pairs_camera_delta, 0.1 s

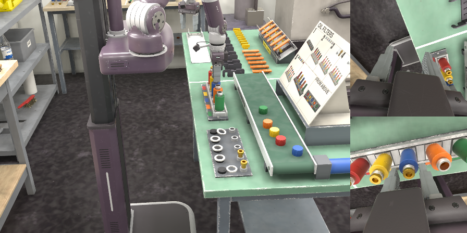R 181 -174 1786, 3 88 47, 3 47 -88, 40. L 71 -446 2029, 3 88 48, 86 22 -46, 57. Base. Camera 1683, -4 -88 -47

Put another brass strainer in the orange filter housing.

R: position x=+0 y=-1 z=-1 rotation rx=+0.1 ry=+0.0 rz=+0.0 | L: position x=+0 y=+0 z=+0 | base forward=+0 left=+0 turn_left=+0.0
